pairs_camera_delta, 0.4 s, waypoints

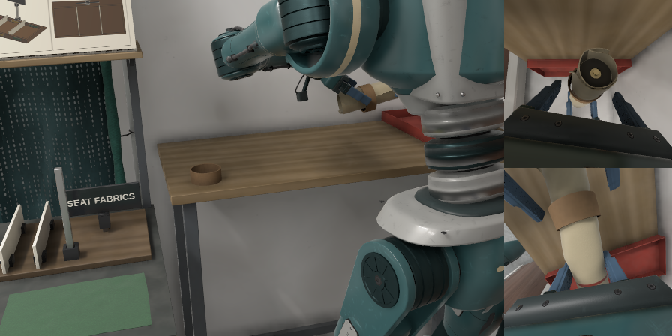R 371 -203 1434, 5 95 32, -8 -32 95, 52. L 274 -198 1423, 81 40 43, -19 -52 83, 96. Base. Camera 427, -4 -94 -33

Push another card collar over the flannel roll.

R: position x=-1 y=-3 z=-2 rotation rx=+0.1 ry=+2.1 rz=+0.8 grip=-10 | L: position x=-73 y=-11 z=-29 rotation rx=-5.7 ry=-5.7 rz=+9.5 | base forward=+0 left=+0 turn_left=+0.0
